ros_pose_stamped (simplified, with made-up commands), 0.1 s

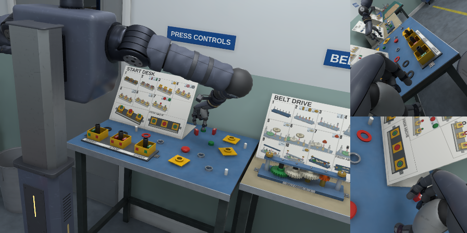R 500 -334 107, 0 1 -100, 60 80 0, 29, tips 15 16 124, 15 77 125, 6 43 74, -10 40 66, -21 39 60. L 398 359 171, -5 -25 -97, 16 95 -26, 19, tips 15 -23 125, 15 -70 125, 6 -43 74, -10 -41 66, -22 -39 59. Camera -843 -676 700, 88 30 -38, 36 -93 8
right_pose: {position: {x: 0.5002, y: -0.3335, z: 0.1067}, orientation: {x: -0.314, y: -0.949, z: -0.002, w: 0.002}}
right_gripper: {position: 0.0288}
right_thumb: {thumb_x: 0.0148, thumb_y: 0.0163, thumb_z: 0.1244}
right_index: {index_x: 0.0153, index_y: 0.0769, index_z: 0.1252}
right_middle: {middle_x: 0.0065, middle_y: 0.0434, middle_z: 0.0742}
right_ring: {ring_x: -0.0096, ring_y: 0.0404, ring_z: 0.0661}
right_little: {little_x: -0.0209, little_y: 0.0392, little_z: 0.0598}
left_pose: {position: {x: 0.3976, y: 0.3591, z: 0.1714}, orientation: {x: -0.084, y: -0.988, z: 0.130, w: 0.012}}
left_gripper: {position: 0.0191}
left_thumb: {thumb_x: 0.0148, thumb_y: -0.0228, thumb_z: 0.1249}
left_index: {index_x: 0.0153, index_y: -0.0704, index_z: 0.1254}
left_middle: {middle_x: 0.0063, middle_y: -0.0433, middle_z: 0.0742}
left_ring: {ring_x: -0.0097, ring_y: -0.0407, ring_z: 0.0657}
left_little: {little_x: -0.0216, little_y: -0.0390, little_z: 0.0593}

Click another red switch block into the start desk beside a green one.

right_pose: {position: {x: 0.5359, y: -0.3432, z: 0.0965}, orientation: {x: -0.363, y: -0.932, z: 0.000, w: -0.002}}
right_gripper: {position: 0.0287}
right_thumb: {thumb_x: 0.0149, thumb_y: 0.0164, thumb_z: 0.1244}
right_index: {index_x: 0.0153, index_y: 0.0770, index_z: 0.1252}
right_middle: {middle_x: 0.0058, middle_y: 0.0433, middle_z: 0.0735}
right_ring: {ring_x: -0.0097, ring_y: 0.0405, ring_z: 0.0656}
right_little: {little_x: -0.0207, little_y: 0.0392, little_z: 0.0599}
left_pose: {position: {x: 0.3980, y: 0.3592, z: 0.1708}, orientation: {x: -0.084, y: -0.988, z: 0.130, w: 0.012}}
left_gripper: {position: 0.0192}
left_thumb: {thumb_x: 0.0149, thumb_y: -0.0229, thumb_z: 0.1250}
left_index: {index_x: 0.0152, index_y: -0.0698, index_z: 0.1254}
left_middle: {middle_x: 0.0062, middle_y: -0.0434, middle_z: 0.0744}
left_ring: {ring_x: -0.0097, ring_y: -0.0405, ring_z: 0.0651}
left_little: {little_x: -0.0213, little_y: -0.0392, little_z: 0.0586}
